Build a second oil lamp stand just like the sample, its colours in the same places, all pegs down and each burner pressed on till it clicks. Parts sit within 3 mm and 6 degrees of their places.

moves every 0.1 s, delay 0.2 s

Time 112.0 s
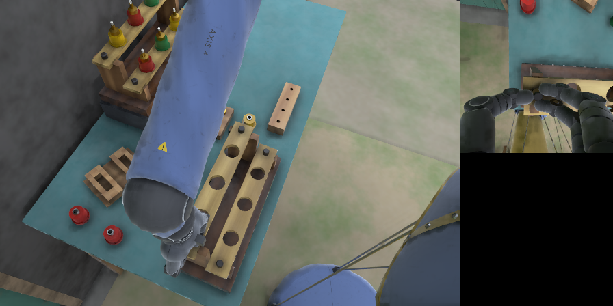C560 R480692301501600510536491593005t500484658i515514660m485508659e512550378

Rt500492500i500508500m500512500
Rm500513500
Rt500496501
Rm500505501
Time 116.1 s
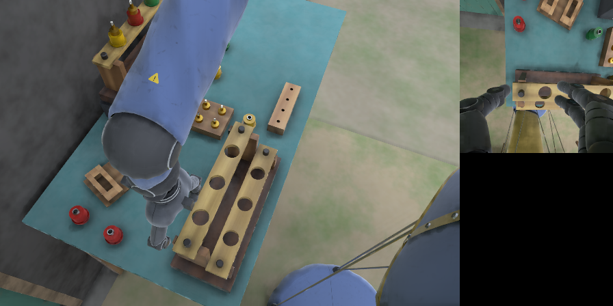C560 R475674312501600510536491593084t500440677i515547678m485546678e518536387

R498495508t500510500i500496500m500497500
R497495509t500511500
R496496509t500501500
R496497509t500503499i500496499m500495499
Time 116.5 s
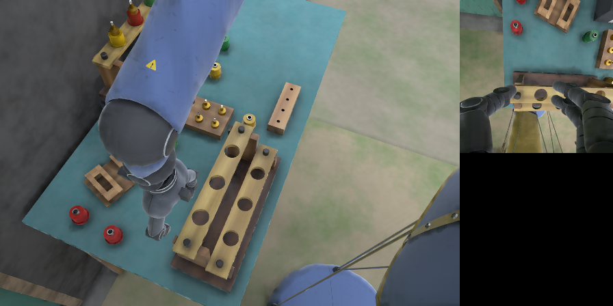C560 R473672316501600510536491593066t500452677i515540678m485540678e519534389

R496497509i500499500m500499500
R497500506t500506499i500497500m500498500
R499502503t500503500i500501500m500502500
Ri500499500m500499500
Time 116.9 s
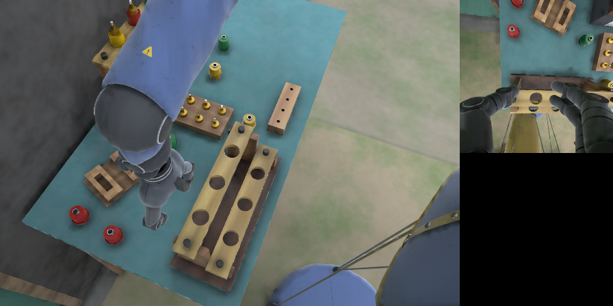C560 R471671320501600510536491593059t500456676i515537678m485537678e521533391

R500499499t500502500i500502500m500501500
hold
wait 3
B499501504
B495502517
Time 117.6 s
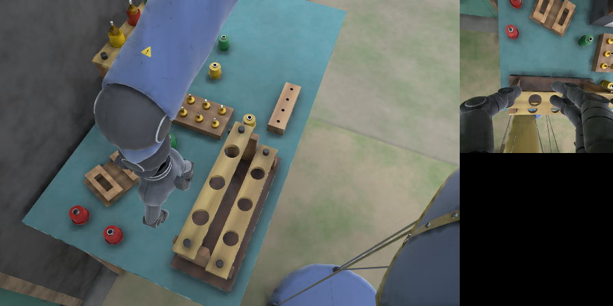C560 R471672321501600510536491593056t500460676i515538678m485538678e521533391

B491504535
B487506549
B484508558
B483508561
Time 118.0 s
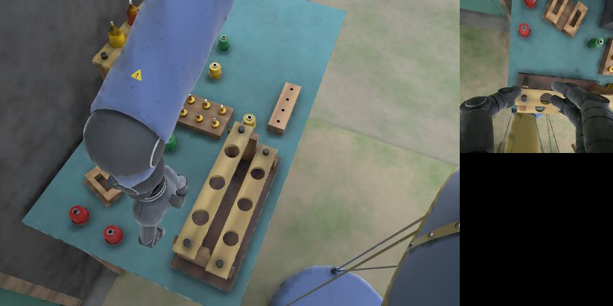C560 R469672308500600509529491595056t500460676i515538678m485538678e515533384

R501499499 B484507558
B486506550
B490505535
B495503517
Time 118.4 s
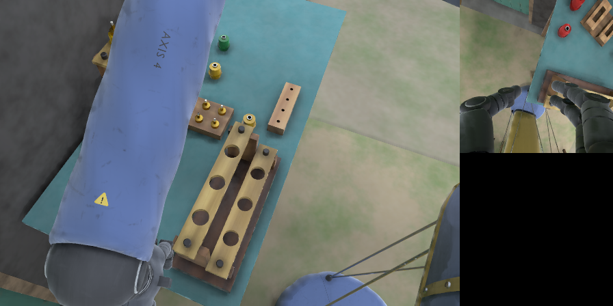C560 R467672273498599510512490599056t500460676i515538678m485538678e500533357

hold
hold
hold
hold
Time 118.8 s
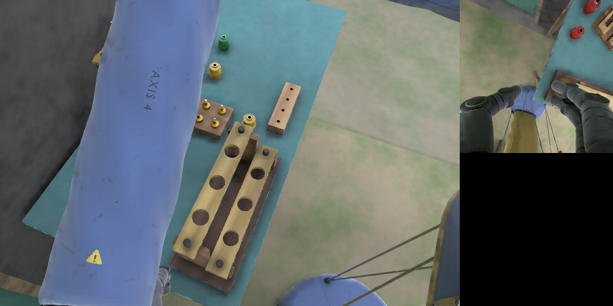C560 R468672265498599510507490599056t500460676i515538678m485538678e495533347

hold
hold
hold
hold
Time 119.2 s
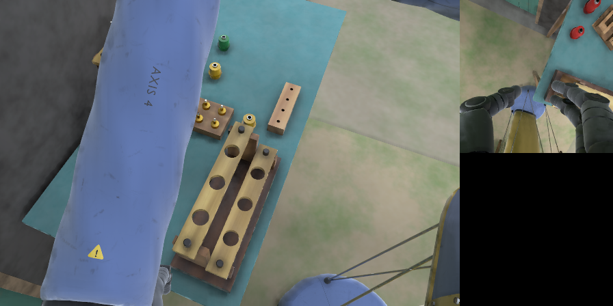C560 R468672265498600510507491599056t500460676i515538678m485538678e495533347

R496498505500502500500
R490498512499505500500
R483506521499509500500
R478516528499512500500
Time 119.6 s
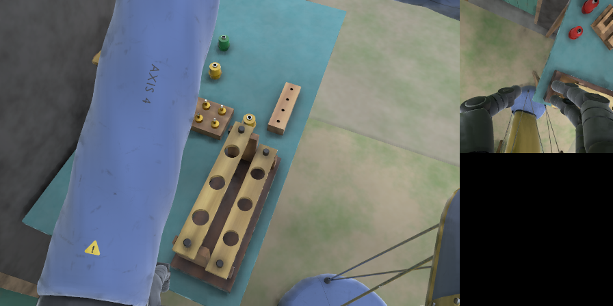C560 R467672267498600509510491599056t500460676i515538678m485538678e495533348

R474522531498513499500
R472524534498514500500
R471525534498514501500
R471525535498514501500
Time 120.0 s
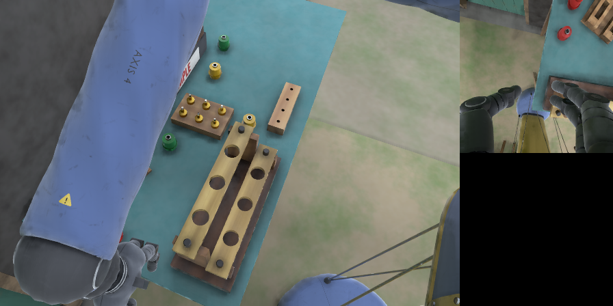C560 R456680279501600507527493596056t500460676i515538678m485538678e496540357

R472525534499514501500
R472525535499515501500
R471524534498515501500
R471525534498514501500
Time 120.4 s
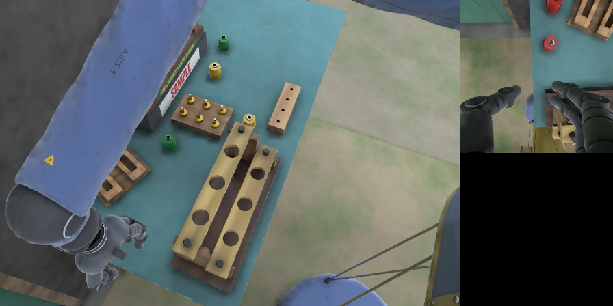C560 R443692294502600504547495588056t500460676i515538678m485538678e498551365

R472525534499514501500e502524507
R474525532499514502500e502524504
R479522524499511502500
R486519516500507502500
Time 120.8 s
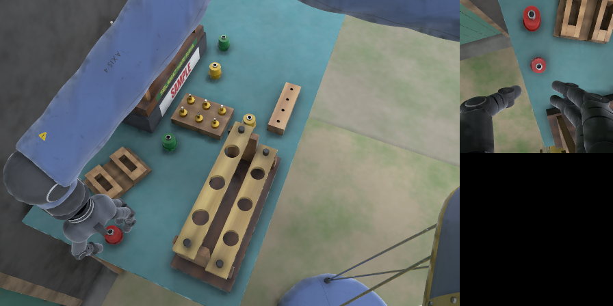C560 R429704310503600501566498575056t500460676i515538678m485538678e499562370

R495516506500503501500
R499506500
R501501498
R501500498
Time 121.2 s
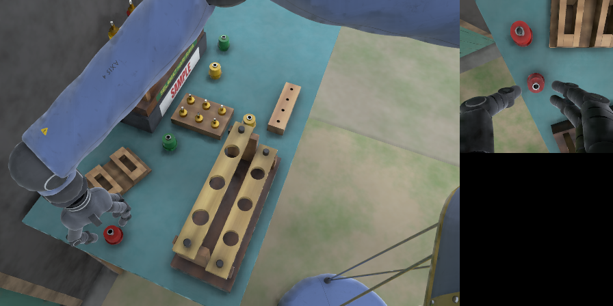C560 R424712316502600499572499569056t500460676i515538678m485538678e500570370

hold
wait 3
R501498498
R501498497
hold
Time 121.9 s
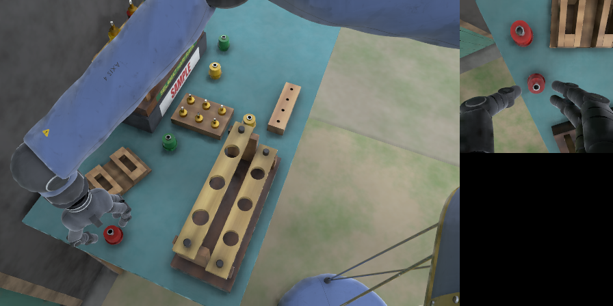C560 R424712316502600499572499569056t500460676i515538678m485538678e500570370

hold
hold
R501509499500500501500
R501518498
R501519498
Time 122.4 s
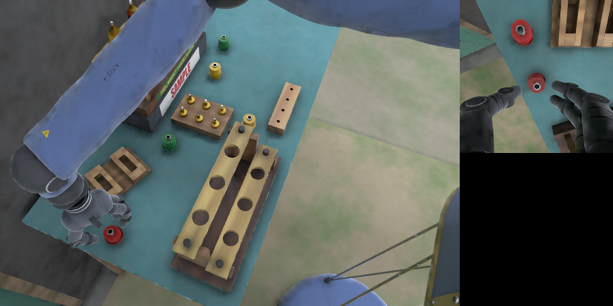C560 R424712315502600499572499569056t500460676i515538678m485538678e500570370

R500515498
R501510498
R501506499
hold
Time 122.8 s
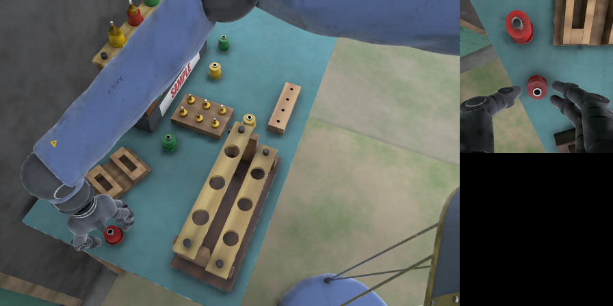C560 R424720315501600499572500569056t500460676i515538678m485538678e500576368

hold
hold
hold
Rt500504500i500496500m500496500
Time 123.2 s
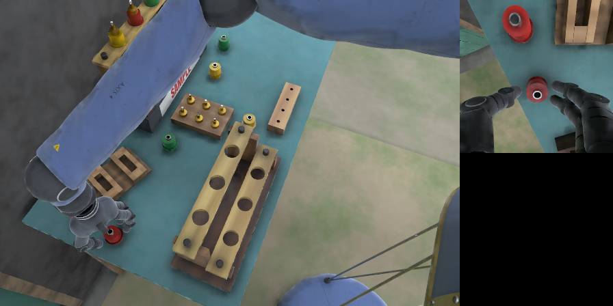C560 R424722315501600499572500569056t500460676i515538678m485538678e500577368

Rt500512500i500488500m500488500
hold
Rt500511500i500488500m500488500
Rt500502500i500498500m500498500
Rt500509497i500493498m500494498
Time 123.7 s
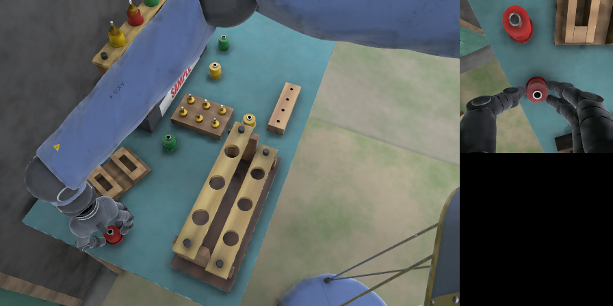C560 R424722315501600499572500569035t500470676i515528678m485528678e500577368

Rt500518493i500487495m500488495
Rt500523491i500482494m500483494
R501497499
R501492499t500522492i500482494m500483495
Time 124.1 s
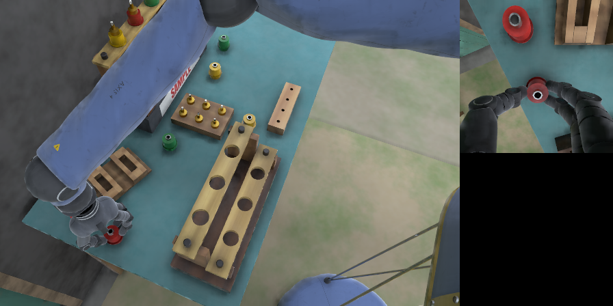C560 R424722315501600499572500569030t500474675i515526678m485525677e500577368

R501486499
R502476498500499500500
R505466498
R511458497500498500500
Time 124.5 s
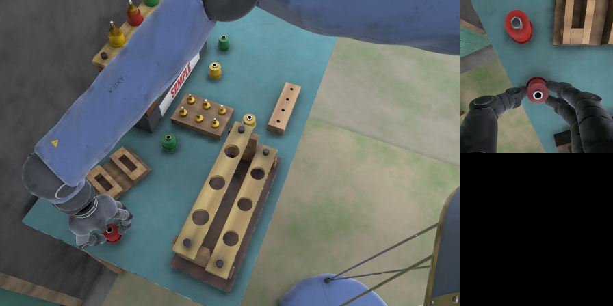C560 R424719315501600499572500569029t500474675i515526677m485525677e500575369

R518455498500497500500
R526456497500495499500
R532459496501494499500
R536464495501493499500
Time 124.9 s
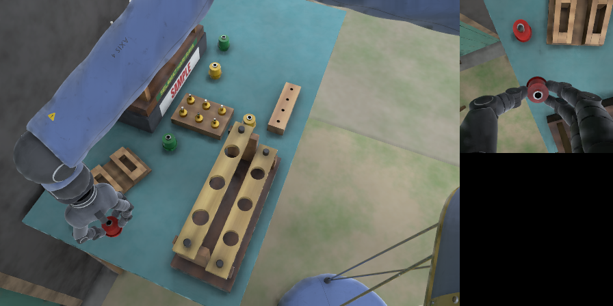C560 R430701315500600499569501572029t500474675i515526677m485525677e502563376

R540468495500492498500e511473516
R543472495500492498500
R544475495500492498500
R546477495500491499500
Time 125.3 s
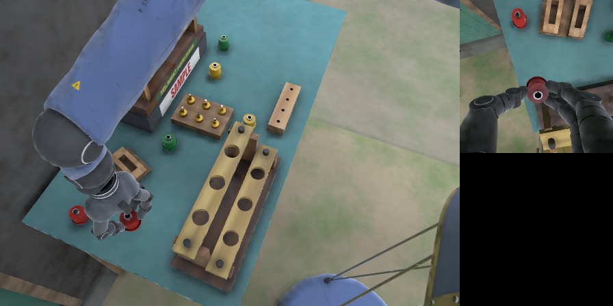C560 R447686314500600500561500579029t500474675i515526677m485525677e507549385

R547480494501491499500
R549483494501491498500
R549485494500491498500
R550489494500491498500e510490511
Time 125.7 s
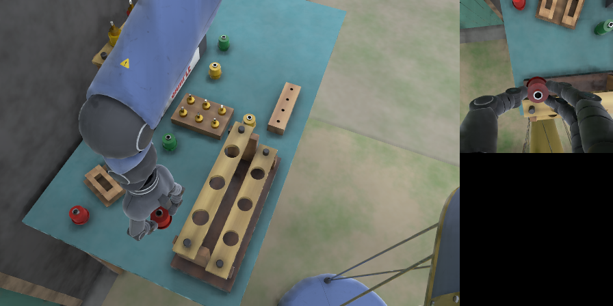C560 R467677312500600501550499587029t500474675i515526677m485525677e513541393

R550494494501491498500
R548503494501491499500
R546514494500491499500
R538527495500493499500
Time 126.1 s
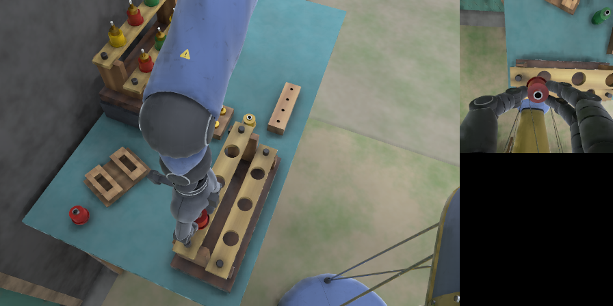C560 R489673311500600502538498593029t500474675i515526677m485525677e518535398

R527537497501495499500e494530500
R516537497500497499500e494528498
R507530498500499499500e496524499
R503519499e499519501
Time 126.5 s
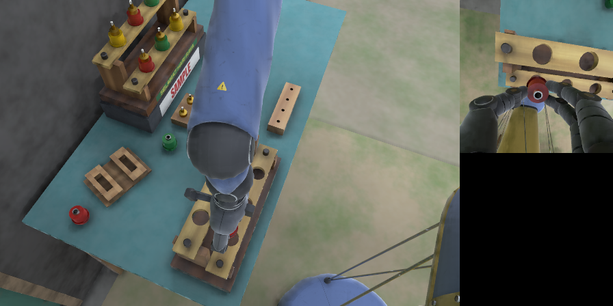C560 R504687310501600502528497596029t500474675i515526677m485525677e517544399

R502509499
R501503499
hold
hold
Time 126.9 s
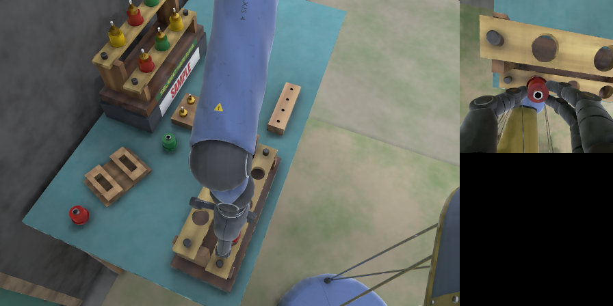C560 R505695310502600502528497596029t500474675i515526677m485525677e515552398

hold
R501504497
R501509497
R502508497
R501505498
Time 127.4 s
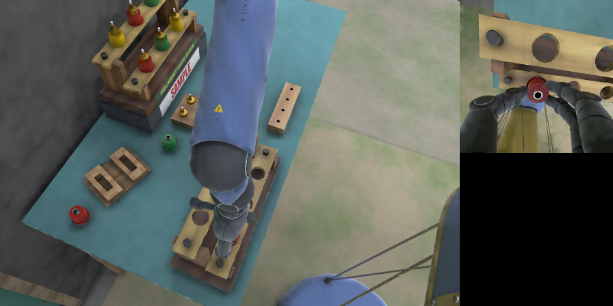C560 R505696310502600502528497596029t500474675i515526677m485525677e515553398

R501504499
R500503499
R500501499
hold
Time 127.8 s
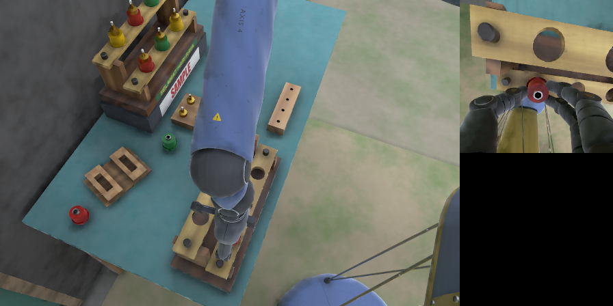C560 R505700309502600502528497596029t500474675i515526677m485525677e514556397

hold
R500503498
R500507498
R500507498
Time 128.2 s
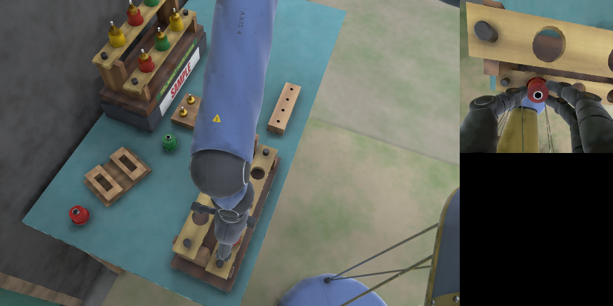C560 R505700309502600502528497596029t500474675i515526677m485525677e514557397

R500503498
R501501499
hold
hold
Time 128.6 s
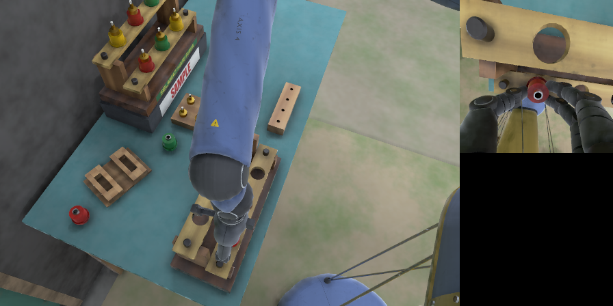C560 R504703309502600502528497596029t500475675i515526677m485525677e514559397

Rt500516495i500486496m500487496
Rt500505499i500495499m500495499
Rt500499500i500501500m500501500
Rt500498500i500502500m500502500
Rt500497500i500503500m500503500
Rt500497500i500504500m500504500
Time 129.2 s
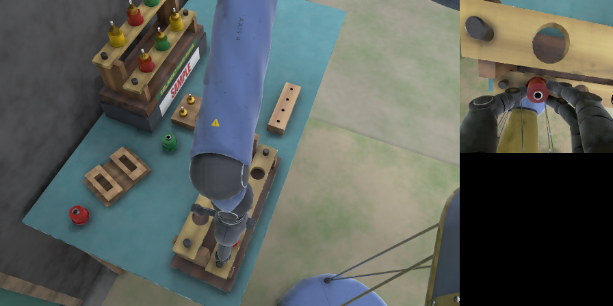C560 R505703309502600502528497596032t500473676i515527678m485526678e514559397

Rt500489500i500511500m500511500
Ri500509500
hold
hold
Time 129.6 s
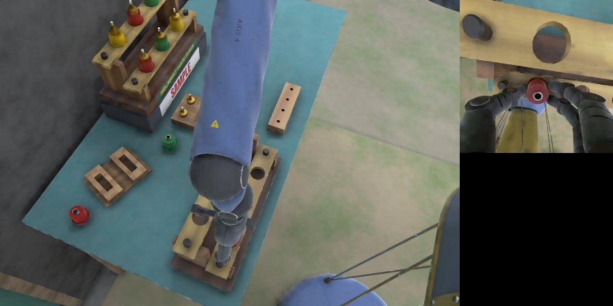C560 R505704309502600502528497596046t500466676i515534678m485533678e514559397

R500497498
R500491498
R500482499
R498472499e503478502
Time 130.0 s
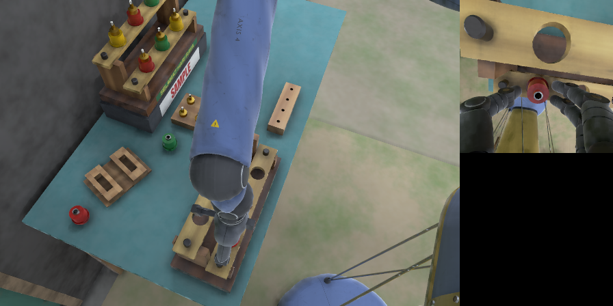C560 R505703309502600502528497596055t500460676i515538678m485538678e514559397

R494463500501501500500e504470503
R485459502501504500500e506469504
R474462504500506500500e508472506
R463471507500508500500
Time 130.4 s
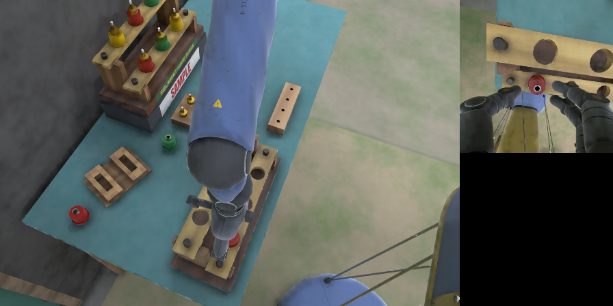C560 R502690310501600503529497596055t500460676i515538678m485538678e515550398

R455482508500510500500
R451493509500511500500
R451500508499511500500
R452505508499511500500e494510494
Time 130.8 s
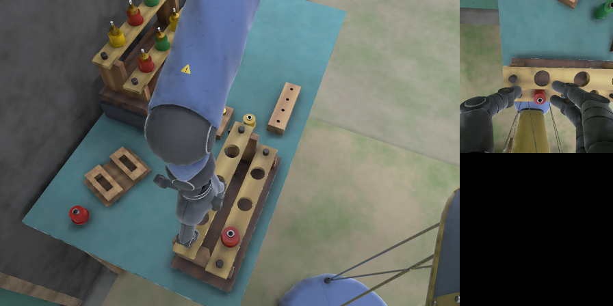C560 R485680313502600502542497591055t500460676i515538678m485538678e517541398

R452509509500511501500e491512490
R453512508501511502500e490515489
R454514508500511502500e489519487
R454516508500511501500e488519485
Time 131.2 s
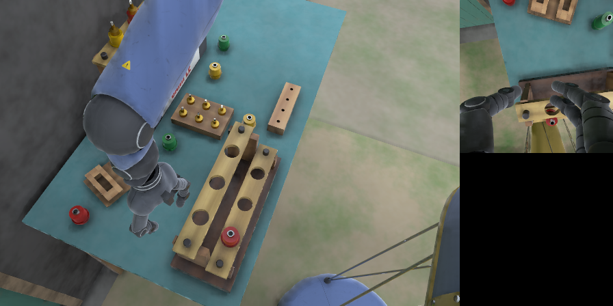C560 R463683317503600501557498582055t500460676i515538678m485538678e514544395

R455516508500511501500
R454517508500511502500
R453517508501510502500
R455517508501510502500
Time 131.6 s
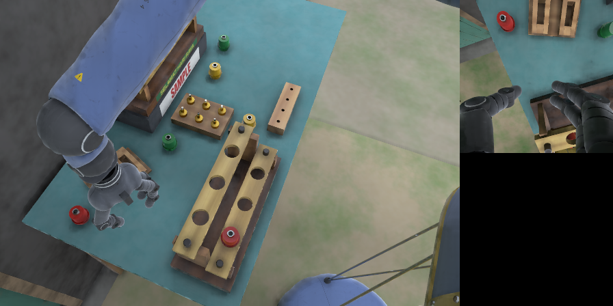C560 R443691321503600500570498572055t500460676i515538678m485538678e509551389

R455516507500511502500
R455517508500511502500
R455517508501510502500
R456517507501510502500
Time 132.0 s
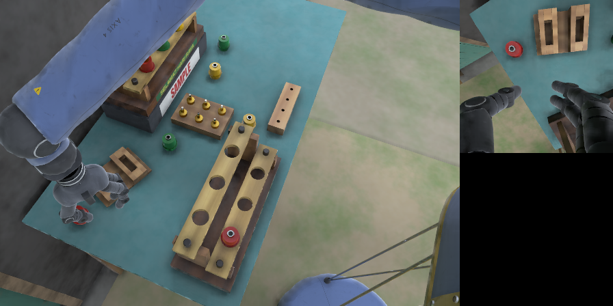C560 R422699325502600499581499559055t500460676i515538678m485538678e503561378

R457518507501510502500
R466518506501508502500
R479517502501505502500
R491513501
